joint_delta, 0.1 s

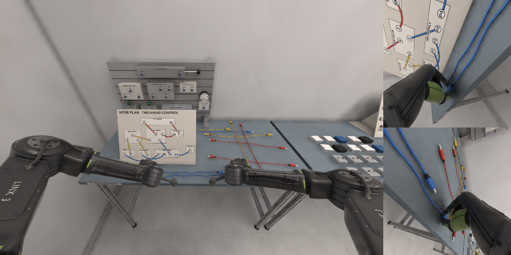R joints 66 41 -98 108 19 -93 65, 482 -253 864, 1 -58 -82, 100 1 1, 1, tips 15 35 125, 16 59 126, 6 43 74, -10 41 66, -22 39 59. L joints 87 33 -125 109 32 -87 84, 477 238 864, 1 57 -82, -100 1 -1, 1, tips 15 -35 125, 16 -59 126, 6 -43 74, -10 -40 66, -21 -39 60. Torso joints 466. Base. Head 0 37. Camera 110 0 1448, 80 0 -61, 0 -100 0

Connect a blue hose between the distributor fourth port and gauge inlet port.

R502501502502505498497499t505533484i507468483m500500497r500500497l501500497 L501501501503503499499499t505466483i507533482m500500497r500500497l500500497 B500500500
